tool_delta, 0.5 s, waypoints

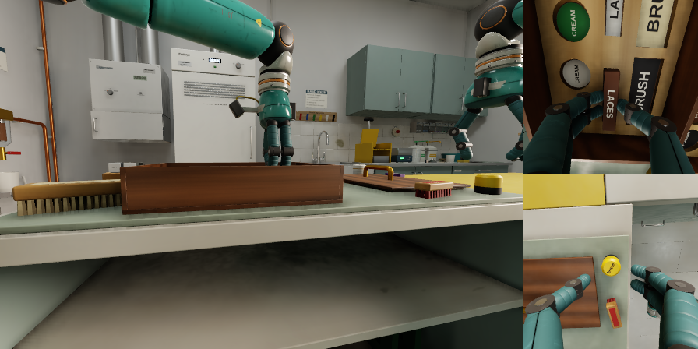R 436 -9 384, 0 100 0, 21 0 -98, 56, tips 0 -37 145, 12 36 146, -12 36 146. L 23 30 385, 0 100 0, -21 0 98, 15, tips 0 16 145, 12 -16 146, -12 -16 146. Base. Camera 939, 0 9 100, 100 0 0

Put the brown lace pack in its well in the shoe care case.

R500500500500500500501t500500500i500500500m500500500 L501497507500500500485t500489496i500507498m500507498
